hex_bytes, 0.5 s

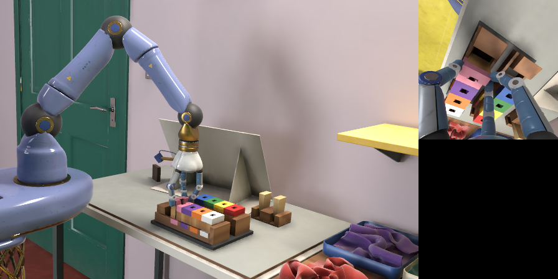R -46 473 1405, -1 100 0, 65 1 76, 36, tips 0 -56 148, 8 7 148, -9 6 148. Base. Camera 574, 1 20 98, 100 -6 0

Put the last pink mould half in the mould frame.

7BE80187B8037F380BDA0800800800800800800800800800800800800
